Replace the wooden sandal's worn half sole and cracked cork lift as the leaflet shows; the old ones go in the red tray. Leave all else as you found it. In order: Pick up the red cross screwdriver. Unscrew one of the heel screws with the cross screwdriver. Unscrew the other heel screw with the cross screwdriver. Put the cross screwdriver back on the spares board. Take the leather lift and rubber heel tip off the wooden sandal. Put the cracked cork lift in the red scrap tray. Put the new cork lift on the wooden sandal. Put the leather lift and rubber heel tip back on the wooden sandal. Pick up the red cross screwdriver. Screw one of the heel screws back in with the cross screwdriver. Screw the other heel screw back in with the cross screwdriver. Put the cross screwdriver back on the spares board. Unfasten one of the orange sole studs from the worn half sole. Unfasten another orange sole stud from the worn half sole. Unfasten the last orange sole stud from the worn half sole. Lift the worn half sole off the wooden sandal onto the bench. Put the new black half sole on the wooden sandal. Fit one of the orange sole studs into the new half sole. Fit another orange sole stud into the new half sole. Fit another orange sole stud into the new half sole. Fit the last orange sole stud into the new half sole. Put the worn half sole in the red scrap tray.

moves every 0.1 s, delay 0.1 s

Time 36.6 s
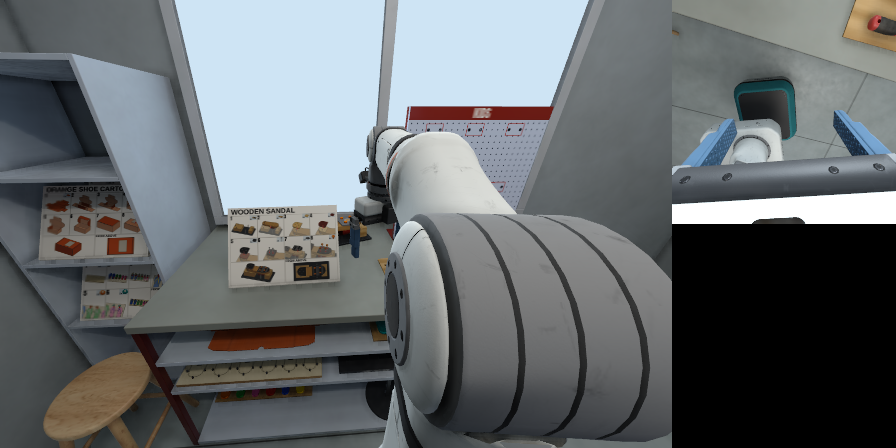C525 R522568366500600500590500543110e517518274

hold
B500500496
B500500485
B500500467
R501500500 B500500447
B500500429
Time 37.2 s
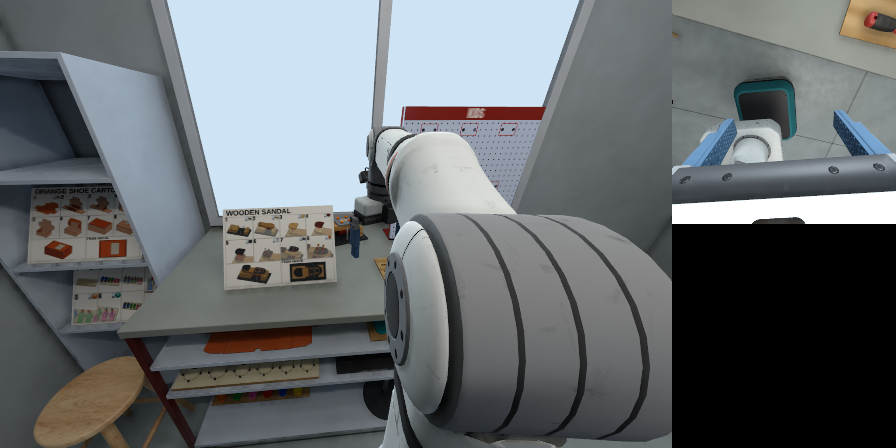C525 R522568366500600500590500543110e517518274

R501500500 B500500413
R501500500 B500499401
B500500395
B500499392
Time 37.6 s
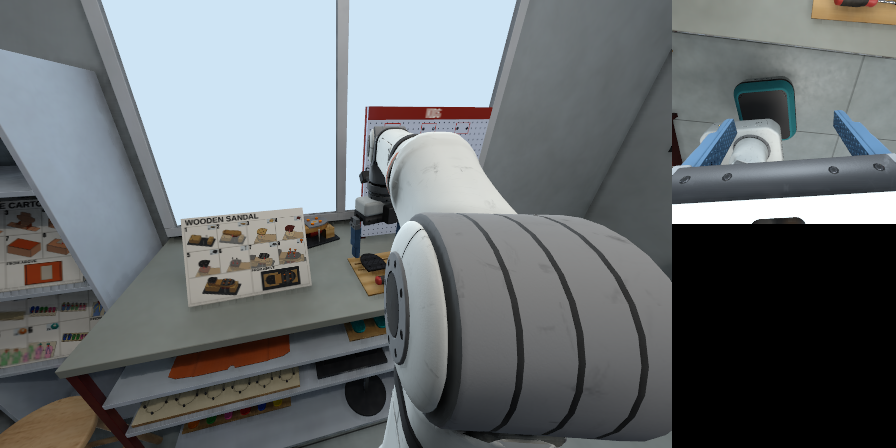C525 R522568366500600500590500543110e517518274

R501500500500501500500 B501499394
B500500403
R499499498 B500499418
B500498436
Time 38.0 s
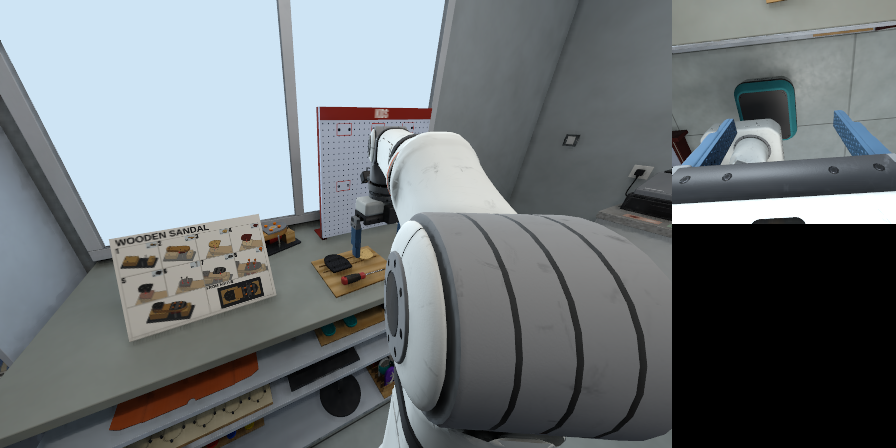C525 R522567366500600500591500542110e517518274

R499501501 B500499456
B503498474
R499501501500499500500 B511498489
R498500501 B521499499
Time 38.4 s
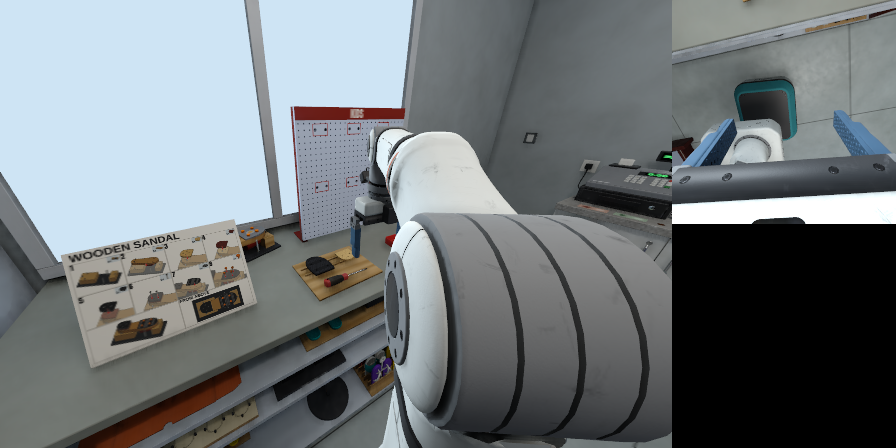C525 R522568366500600500591500542110e517518273

B532499507
B540500514
B547501520
B552502526
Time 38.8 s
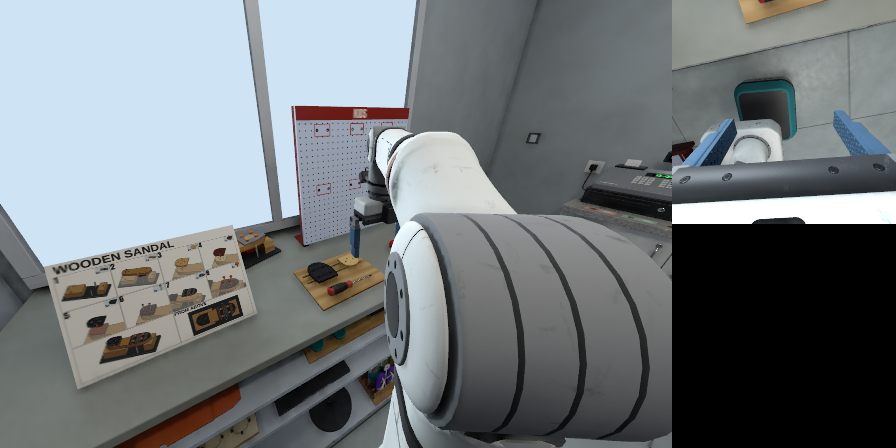C525 R522568366500600500590500543110e518518272

R499501500 B556502529
B556502529
B554503529
B550503527
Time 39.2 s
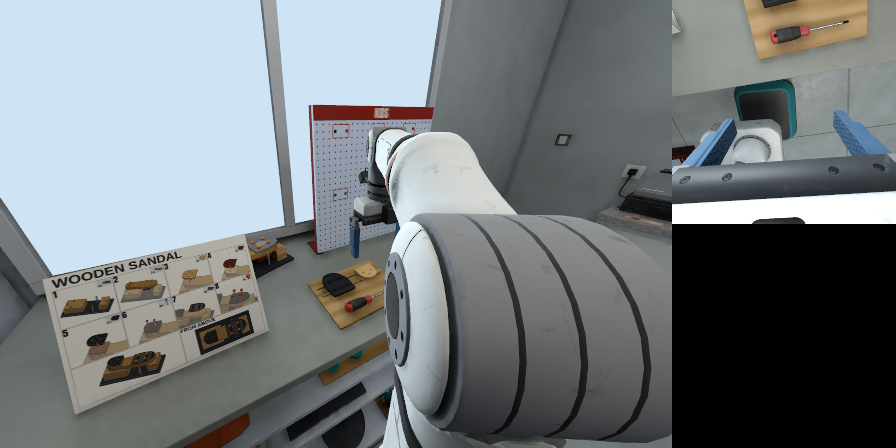C525 R521568366500600500590500543110e519518271

B544504524
B535504519
B524504513
R501499499 B513505505
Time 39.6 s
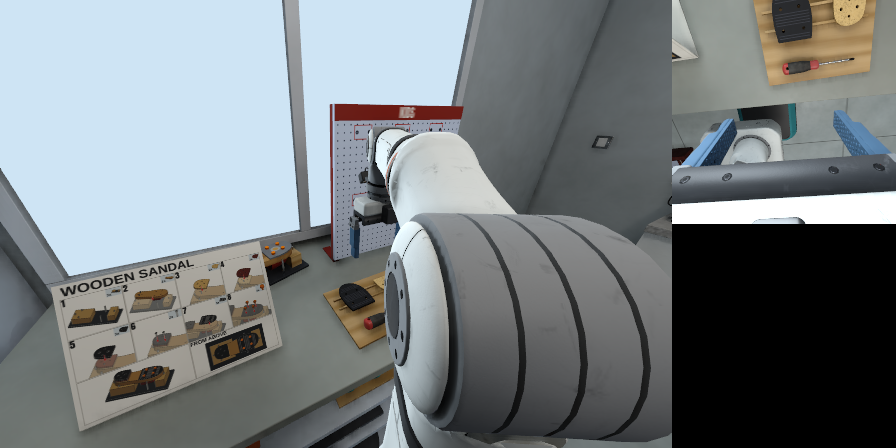C525 R521568366500600500590500543110e518518272

hold
hold
hold
R500500500
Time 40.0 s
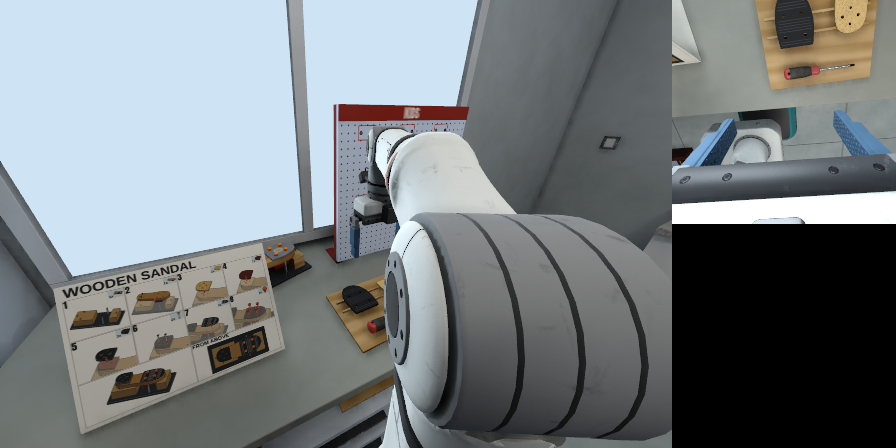C525 R522568366500600500590500543110e517518274

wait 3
B500500500
R500497500
R500493500e500493500
R500487500e500486500
